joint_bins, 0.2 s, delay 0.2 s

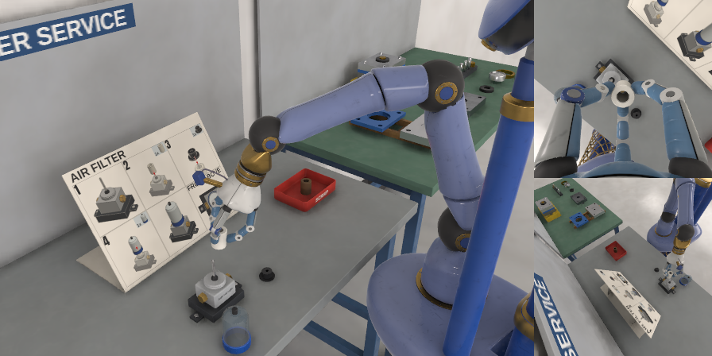R joints -40 13 19 99 -7 45 124, 356 436 1051, 23 34 -91, 47 -86 -20, 27, tips 0 -22 146, 19 11 146, -18 10 146. Torso joints 480. Base. Camera -380 850 1699, 69 -50 -52, -60 -80 -2

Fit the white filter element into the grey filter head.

125 130 128 127 126 128 132 21 128 128 128 128 128 128 128 128 128 128 128 128 128
